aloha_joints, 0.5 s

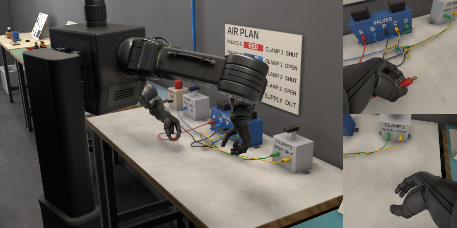R joints 66 93 -95 134 71 -55 94, 314 -280 151, -27 61 -75, 62 -48 -62, 24, tips 13 21 105, 20 58 106, 6 58 105, -8 34 56, -18 33 50. L joints 73 48 -117 114 35 -31 97, 403 86 57, -31 -42 -85, -95 17 25, 9, tips 13 -31 103, 20 -53 104, 5 -51 104, -8 -35 47, -18 -35 43. Torso joints 863. Base. Camera -638 -1108 688, 62 72 -32, 74 -67 -5
[1.279, 0.839, -2.049, 1.982, 0.619, -0.541, 1.691, 0.11, 0.013, -0.031, 0.103, 0.020, -0.053, 0.104, 0.005, -0.051, 0.104, -0.008, -0.035, 0.047, -0.018, -0.035, 0.043, 1.150, 1.619, -1.656, 2.344, 1.247, -0.953, 1.635, 0.30, 0.013, 0.021, 0.105, 0.020, 0.058, 0.106, 0.006, 0.058, 0.105, -0.008, 0.034, 0.056, -0.018, 0.033, 0.050, 0.863, 0.000, 0.000, 0.000]

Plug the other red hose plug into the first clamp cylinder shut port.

[1.257, 0.975, -1.984, 1.971, 0.791, -0.468, 1.835, 0.00, 0.014, -0.036, 0.101, 0.019, -0.049, 0.103, 0.005, -0.049, 0.103, -0.008, -0.036, 0.047, -0.018, -0.035, 0.043, 1.150, 1.619, -1.655, 2.344, 1.246, -0.953, 1.635, 0.30, 0.013, 0.021, 0.105, 0.020, 0.058, 0.106, 0.006, 0.058, 0.105, -0.008, 0.034, 0.056, -0.018, 0.033, 0.050, 0.863, 0.000, 0.000, 0.000]
